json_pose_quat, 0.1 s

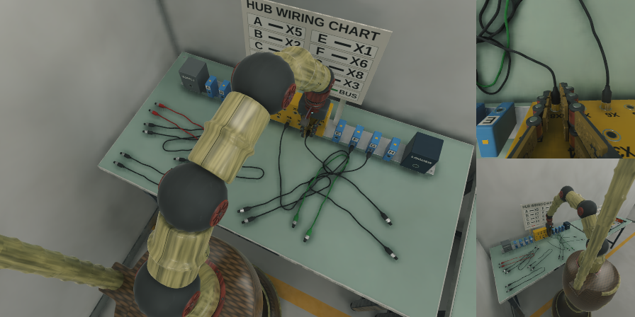R 694 -80 920, -2 0 -100, -1 100 0, 14. Base. Camera 76 -202 1923, 37 27 -89, 44 -89 -9
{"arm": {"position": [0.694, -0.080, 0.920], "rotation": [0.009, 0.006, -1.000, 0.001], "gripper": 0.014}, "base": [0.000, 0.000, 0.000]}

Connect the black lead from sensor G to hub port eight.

{"arm": {"position": [0.693, -0.081, 0.923], "rotation": [0.001, 0.006, -1.000, 0.001], "gripper": 0.007}}
